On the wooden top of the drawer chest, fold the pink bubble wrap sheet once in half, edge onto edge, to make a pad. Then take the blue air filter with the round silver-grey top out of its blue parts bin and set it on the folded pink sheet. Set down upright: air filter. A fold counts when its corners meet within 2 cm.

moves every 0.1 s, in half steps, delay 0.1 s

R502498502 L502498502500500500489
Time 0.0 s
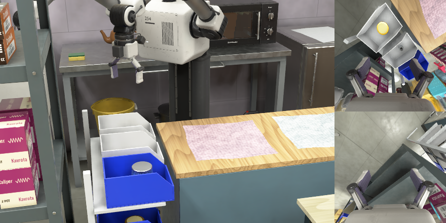C522 R362629679500600500583500444096e403544740 L465615609500600500583500444096e508539673

L523516514506500496500
L558542531515502489481
L585562541521502486500
L595568544523502484487
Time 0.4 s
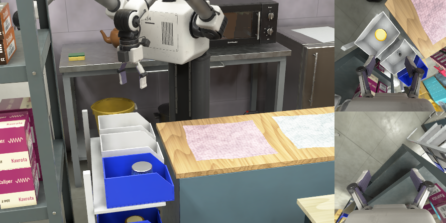C522 R361629679500600500583500444096e403544740 L472621613505600507583500444073e509539672

L593566546524504482500
L591566545524504480488
L591566545524504480500
L591566545526502482488
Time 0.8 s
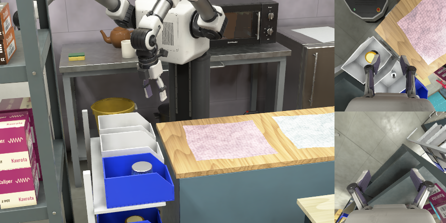C522 R362629679500600500583500444096e403544740 L488633621515597521581500442052e516540667

L593566546526502482500
L593568546524504482500
L570550534517504485500
L535524519
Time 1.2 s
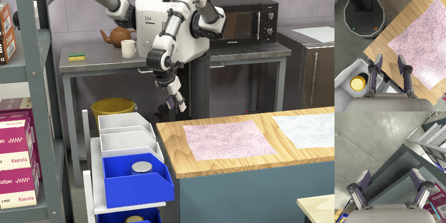C522 R362629679500600500583500444096e403544740 L508649630528588538580501440040e523545660

L509504507502500496500
hold
hold
hold
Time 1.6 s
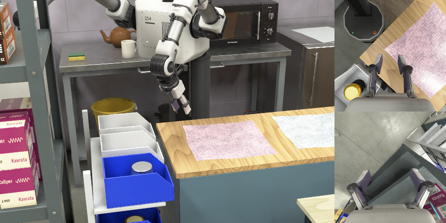C522 R362629679500600500583500444096e403544740 L511651631530587540580500440040e524548659

hold
hold
L502496504
hold
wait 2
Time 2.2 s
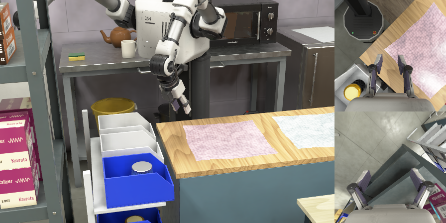C522 R362629679500600500583500444096e403544740 L511650632530587540580500440040e524547659

L517532515
L534566529
L541582533
L536574529
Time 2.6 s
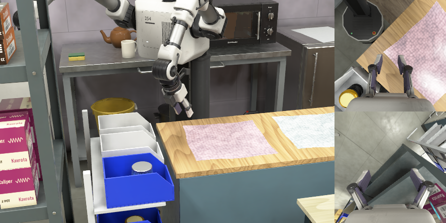C522 R362629679500600500583500444096e403544740 L514657634530586540580500440040e525550657

L524558522
L511542515
L504520506
hold
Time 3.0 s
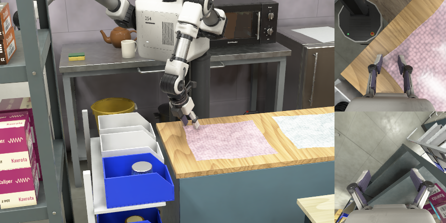C522 R362629679500600500583500444096e403544740 L519669638530586540580500440040e527556653

hold
hold
hold
L506506500500500500490
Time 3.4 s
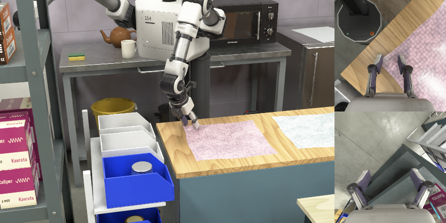C522 R362629679500600500583500444096e403544739 L519669638530587540580500440040e527556653

L510502497500500500490
L514502495500500500490
L517502493500500500490
L519502491500500500490
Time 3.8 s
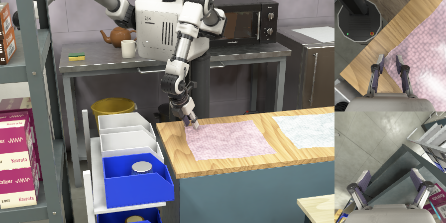C522 R361629679500600500583500444096e403544740 L520669638530587540580500440030e528556653

R502498502 L519504491500500500490
L513504493500500500490
L506502496500500498494
L504502500498500498495
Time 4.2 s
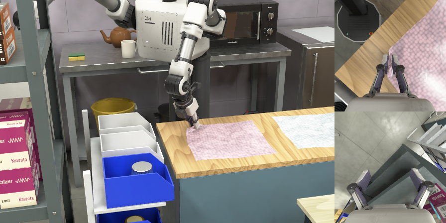C522 R362629679500600500583500444096e403544740 L523669636529587540580501440010e531557652

hold
hold
L515470491504504504500
L530440480507510509500
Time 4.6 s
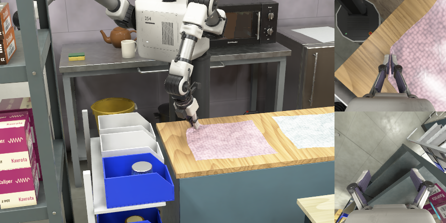C522 R362629679500600500583500444096e403544740 L523669636530587540580500440003e531557652

L539426469507516511500
L543432463507520509500
L546446452509526507500
L547460444509532507500
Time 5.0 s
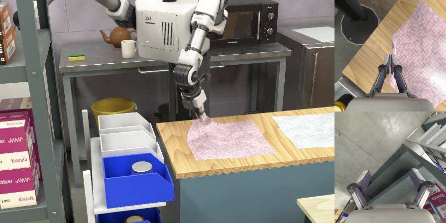C522 R362629679500600500583500444096e403544740 L530657630528587541574508433003e542551653

L549470434509536507500
L550476430507536507500
L544486431504536502500
L537492435500538500500
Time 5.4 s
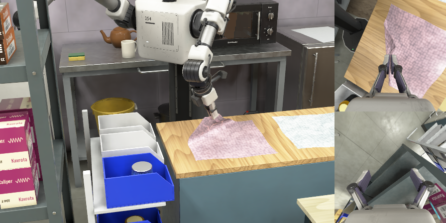C522 R362629679500600500583500444096e403544740 L540651616532586540556517419003e548554651

L531496436496540498500
L529498434494540500500
L527502434494540500500
L527504434496540498500
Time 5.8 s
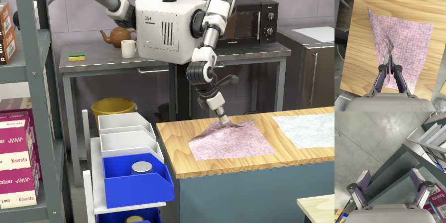C522 R362629679500600500583500444096e403544740 L547650602540586530532517407003e547559649

L523504436496540498500
L519502433494540500500
L516502431496538500500
L516504427496540500500
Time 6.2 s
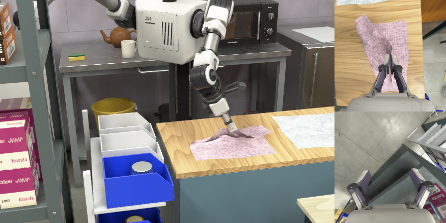C522 R362629679500600500583500444096e403544740 L553652589547587516506515401003e545565647

L512506427498540500500
L503502438498538500500
L477486482498526500500
L451472532496514500500
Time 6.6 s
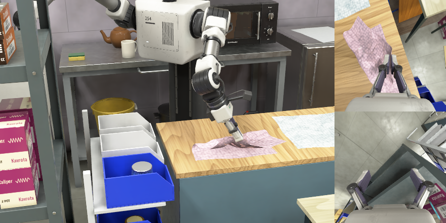C522 R362629679500600500583500444096e403544740 L555653574549587504481515403003e543574644

L437466561498508500500
L436472569498508502500
L439488565500510502500
L441504557502512500500
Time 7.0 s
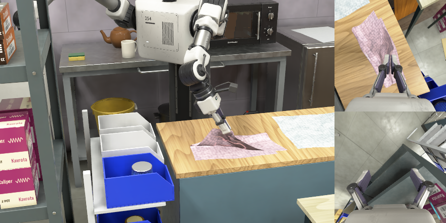C522 R362629679500600500583500444096e403544740 L546649581549587499473514405003e540560649

L447526536502514500500
L453542514500516502500
L465554491498516504500
L478558476496514504500
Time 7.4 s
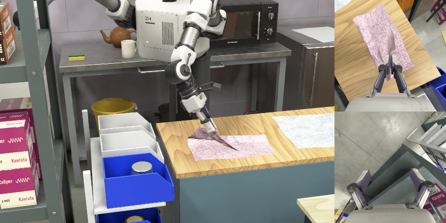C522 R362629679500600500583500444096e403544740 L533653590549587493463514408003e533557651

L486558469492512505500
L490552471491510507500
L495532484494508506500
L498510494496504502500
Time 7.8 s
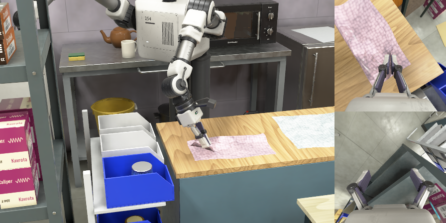C522 R362629679500600500583500444096e403544740 L530665584545588486455509411003e529566648

hold
hold
hold
hold
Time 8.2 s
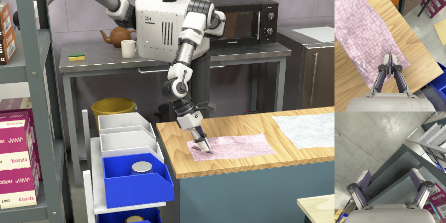C522 R362629679500600500583500444096e403544740 L530667583545588484453507412003e529567648

L500498502500500500537
hold
L500498504
hold
hold
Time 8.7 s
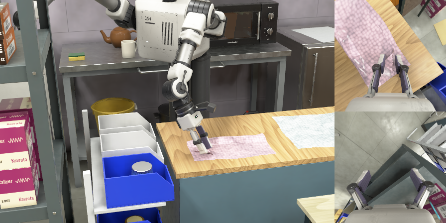C522 R362629679500600500583500444096e403544740 L529667583544588484453507412038e529567648

hold
L498498500498500502500
L483500481487500507500
L467500459479500510500
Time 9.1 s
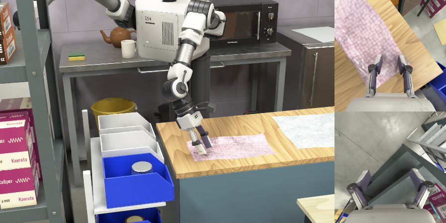C522 R362629679500600500583500444096e403544740 L529667583544588483453507412040e529567648

L460502451483500509500
L462504453
L476508470
L491508489
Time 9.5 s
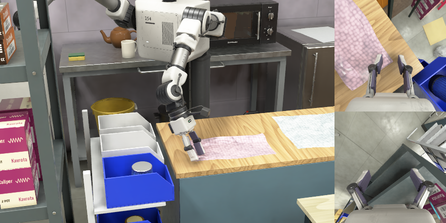C522 R362629679500600500583500444096e403544740 L522668573540588475454496412040e525573647

hold
hold
hold
hold
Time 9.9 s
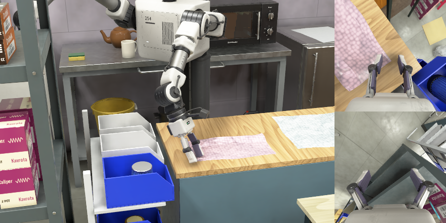C522 R362629679500600500583500444096e403544740 L521669572540588475453496412040e523576647

L498456504496514498500
L494410504492528495500
L486388501490536495500
L478402498490538495510
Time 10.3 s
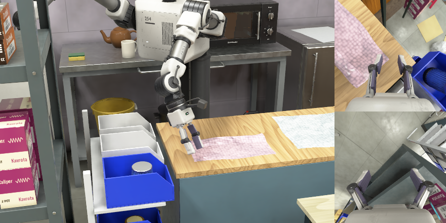C522 R362629678500600500583500444096e403544740 L520658571538587467442494419040e525567649

L471434492492540495500
L465464487493538493517
L459484483493538493500
L453490480491540493508
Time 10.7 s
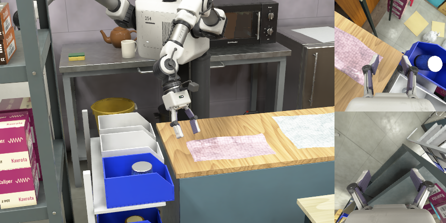C522 R362629679500600500583500444096e403544740 L514646569530583453422493438058e526555653

L451490480490540495500
L451492482492538495507
L451494482492538495500
L449496482490540495505
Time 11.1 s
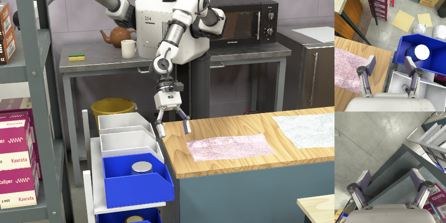C522 R362629679500600500583500444096e403544740 L505645565520579443409493459073e523555654

L449498482490540495500
L449500482490540495504
L449500482490540495500
L447500482490540495505
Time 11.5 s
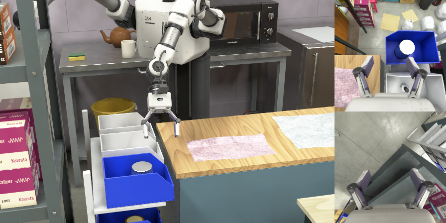C522 R362629679500600500583500444096e403544740 L493645560504575434401496489082e521558654

L449500484492540495500
L451500484492538497500
L469500491494524500500
hold
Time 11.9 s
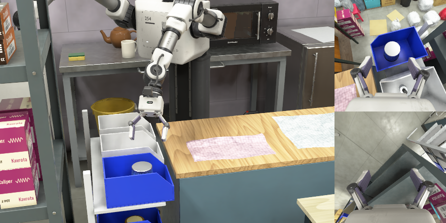C522 R362629679500600500583500444096e403544740 L483645556489571431401500516087e519562653

hold
hold
hold
hold
hold
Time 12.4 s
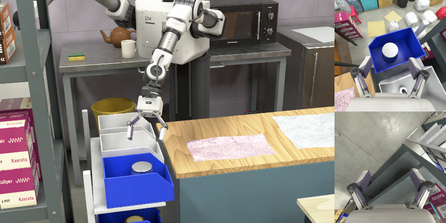C522 R362629679500600500583500444096e403544740 L482645556487571431402500518087e519563653

L503498508
hold
L501498508
hold
L502500506
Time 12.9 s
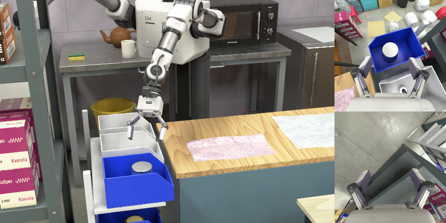C522 R362629679500600500583500444096e403544740 L482645556487571431402499518087e519562653

hold
L499516492
L495546465
L492570449
L492574451498500500500
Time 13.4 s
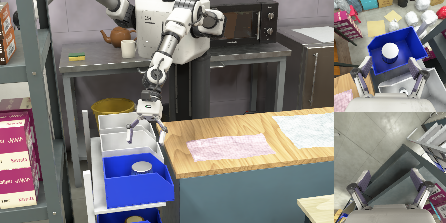C522 R362629679500600500583500444096e403544740 L482648554487571431402500517087e517569651

L493564463
L496554478
L497538490
L500518500
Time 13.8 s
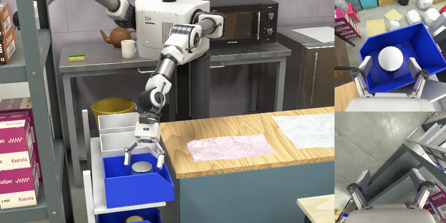C522 R362629678500600500583500444096e403544740 L480662544488571431402500517088e515591648

L502504504
hold
L502500504498500498460
L502498504498500500460
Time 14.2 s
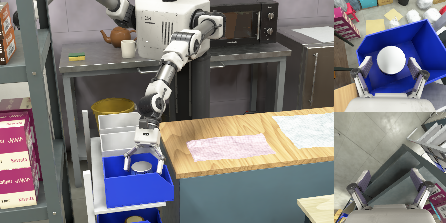C522 R362629679500600500583500444096e403544740 L480666543487571431402499517087e515595648

L500496506500500500460
L502494506500500500471
hold
hold
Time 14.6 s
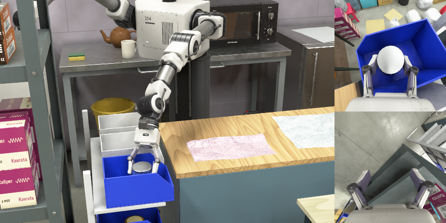C522 R362629679500600500583500444096e403544740 L480666543488571431402500517057e514596648

hold
hold
hold
hold
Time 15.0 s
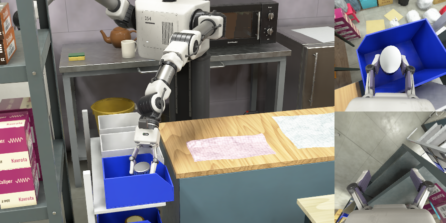C522 R362629679500600500583500444096e403544740 L480666543488571431402500517047e514596648

L502458506500500500494
L502416506
L502384506
L507386513
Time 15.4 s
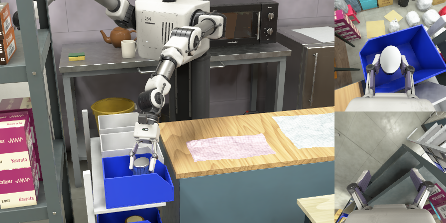C522 R362629678500600500583500444096e403544740 L480659542487571430402500517046e515589648

L522398522500496500500
L543420536500492500500
L570452552500484500500
L591480567500480498500
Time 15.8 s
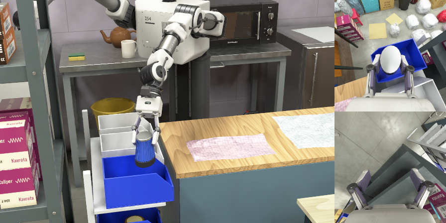C522 R362629679500600500583500444096e403544740 L484640546489571430401500515046e519568651

L598496576500480498500
L600502578502478500500
L598506578502478500500
L598510576502476500500
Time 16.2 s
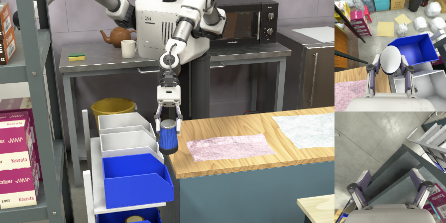C522 R362629679500600500583500444096e403544740 L502637559499570429400500502046e532551655

L598514576500476500500
L598518574500476498500
L598518574502478498500
L599518572502476498500
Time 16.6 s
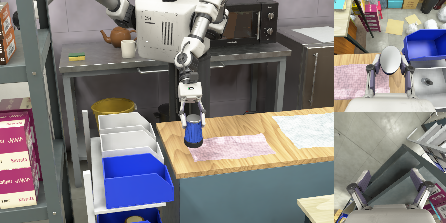C522 R362629679500600500583500444096e403544740 L522640574509570429401499486046e547544657

L599520572500474500500
L595524570500476500500
L583534563500482498500
L570542554500488498500
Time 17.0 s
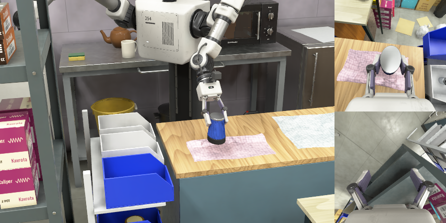C522 R362629679500600500583500444096e403544740 L541645588519571432404499471046e568545658

L541530533
hold
hold
hold
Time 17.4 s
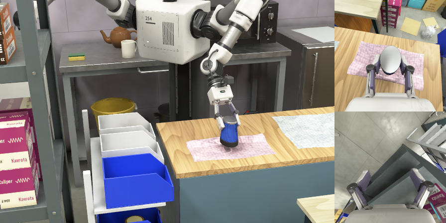C522 R362629679500600500583500444096e403544740 L551651595523571433406499467046e579550658

hold
hold
hold
L502494500
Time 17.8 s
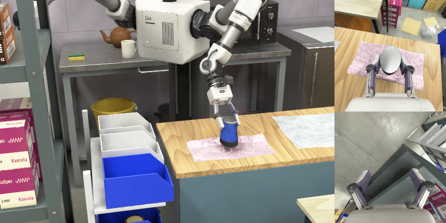C522 R362629679500600500583500444096e403544740 L551651595524571433406500466046e579550658

hold
hold
hold
L500508504
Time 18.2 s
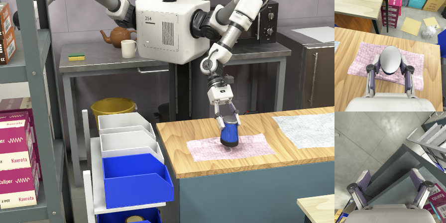C522 R362629679500600500583500444096e403544740 L551651594524571433406500466046e579550658

L500520504
L500526502
L500524504
L500512504
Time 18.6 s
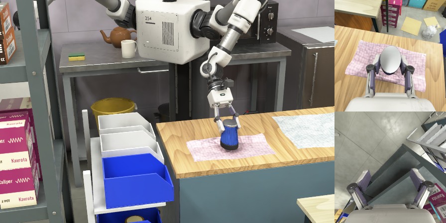C522 R362629679500600500583500444096e403544740 L551655594524571433406500466046e577552656

hold
hold
hold
hold
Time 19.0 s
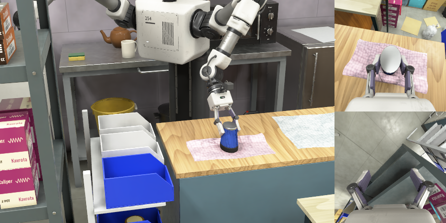C522 R362629679500600500583500444096e403544740 L551656594524570433406500466046e576553656

L500500502502500500540
hold
hold
hold
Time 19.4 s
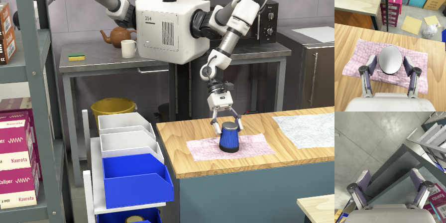C522 R362629679500600500583500444096e403544740 L551657594524571434406500466068e576553655

hold
hold
L497478512
L492448525
L487422539
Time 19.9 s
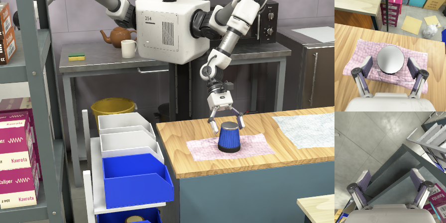C522 R362629679500600500583500444096e403544740 L551655595524571434406500466086e577552656

L484410549
L484406553
L482404555
L487422543
